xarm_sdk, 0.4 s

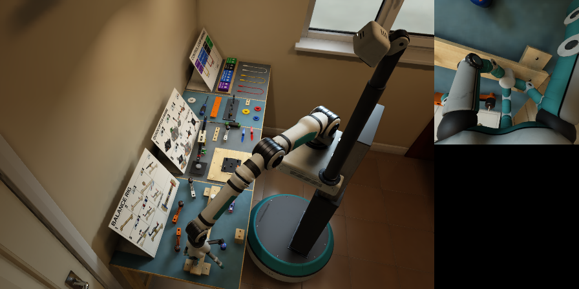R 301 664 37, 0 0 -100, 27 96 0, 22, tips 0 -19 132, 112 -37 129, 11 16 132, -11 14 132, -117 -38 125. Base. Camera -18 1058 1378, 33 -56 -76, -86 -52 1
arm.set_servo_cartesian([301.1, 664.0, 36.6, -180.0, 0.2, 164.5])
arm.set_gripper_position(116)
arm.move_thumb(0.0, -19.0, 131.9)
arm.move_index(112.0, -36.5, 128.9)
arm.move_middle(10.9, 16.4, 132.0)
arm.move_ring(-10.6, 14.1, 131.8)
arm.move_little(-117.0, -38.4, 124.6)
base.move(0.0, 0.0, 0.0)

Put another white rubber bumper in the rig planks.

arm.set_servo_cartesian([301.2, 663.5, 41.2, -180.0, 0.3, 164.5])
arm.set_gripper_position(36)
arm.move_thumb(0.0, -7.5, 123.5)
arm.move_index(111.2, -36.4, 128.8)
arm.move_middle(4.3, 5.9, 124.6)
arm.move_ring(-4.5, 6.0, 125.0)
arm.move_little(-117.5, -38.6, 124.4)
base.move(0.0, -0.1, 0.0)
